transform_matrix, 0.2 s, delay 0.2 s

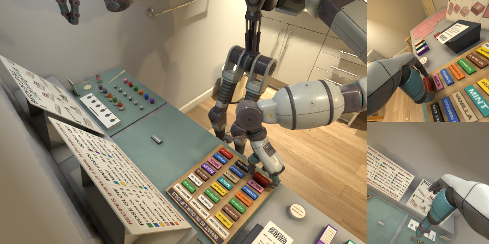R 697 -121 547, 0 0 -100, 100 0 0, 119, tips 21 -13 152, 30 130 154, 6 130 155. L 529 458 55, 1 0 -100, -3 -100 0, 33, tips 21 -22 153, 22 -95 154, 9 -56 78. Camera 1001 579 782, -47 -52 -71, -71 70 -4
right matrix: 0.001 1.000 -0.001 0.697 1.000 -0.001 0.001 -0.121 0.001 -0.001 -1.000 0.547; gripper: 0.119; thumb: 0.021 -0.013 0.152; index: 0.030 0.130 0.154; middle: 0.006 0.130 0.155
left matrix: 0.999 -0.033 0.005 0.529 -0.033 -0.999 0.002 0.458 0.005 -0.002 -1.000 0.055; gripper: 0.033; thumb: 0.021 -0.022 0.153; index: 0.022 -0.095 0.154; middle: 0.009 -0.056 0.078

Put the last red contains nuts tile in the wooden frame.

right matrix: 0.001 1.000 -0.001 0.696 1.000 -0.001 0.001 -0.121 0.001 -0.001 -1.000 0.547
left matrix: 0.999 -0.039 0.003 0.528 -0.039 -0.999 0.003 0.458 0.003 -0.003 -1.000 0.052; gripper: 0.018; thumb: 0.023 -0.035 0.151; index: 0.024 -0.081 0.152
